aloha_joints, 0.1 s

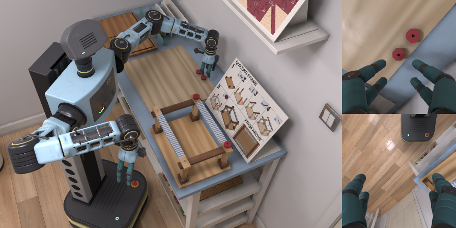R joints -12 125 34 122 128 -86 -45, 360 -249 1138, 0 0 -100, 0 100 0, 112, tips 19 -66 131, 19 66 131, -19 66 131, -19 -66 131. L joints 72 86 -85 76 92 -77 -105, 405 585 896, 0 0 -100, 9 100 0, 44, tips 19 31 131, 19 -30 131, -19 -30 131, -19 30 131. Torso joints 711. Base. Camera 732 -858 2259, -23 61 -76, 93 36 1
[1.258, 1.497, -1.489, 1.335, 1.604, -1.343, -1.827, 0.40, 0.019, 0.031, 0.131, 0.019, -0.030, 0.131, -0.019, -0.030, 0.131, -0.019, 0.030, 0.131, -0.213, 2.176, 0.601, 2.134, 2.242, -1.510, -0.778, 1.00, 0.019, -0.066, 0.131, 0.019, 0.066, 0.131, -0.019, 0.066, 0.131, -0.019, -0.066, 0.131, 0.711, 0.000, 0.000, 0.000]

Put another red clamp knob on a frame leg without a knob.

[1.258, 1.494, -1.488, 1.337, 1.603, -1.343, -1.823, 0.40, 0.019, 0.031, 0.131, 0.019, -0.030, 0.131, -0.019, -0.030, 0.131, -0.019, 0.029, 0.131, -0.213, 2.176, 0.601, 2.134, 2.242, -1.510, -0.778, 1.00, 0.019, -0.066, 0.131, 0.019, 0.066, 0.131, -0.019, 0.066, 0.131, -0.019, -0.066, 0.131, 0.711, 0.000, 0.000, 0.000]
